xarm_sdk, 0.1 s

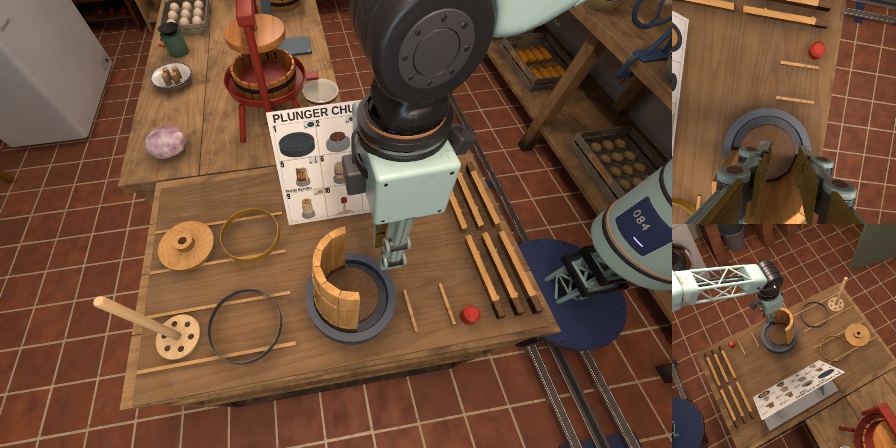R 900 79 1128, -5 7 -100, -1 100 7, 30. Camera 1009 291 1593, -6 -50 -86, -99 16 -2
arm.set_servo_cartesian([899.9, 79.2, 1128.2, 176.2, -2.6, -179.2])
arm.set_gripper_position(146)

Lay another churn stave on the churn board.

arm.set_servo_cartesian([939.8, 105.5, 1120.7, 176.6, -0.8, -187.6])
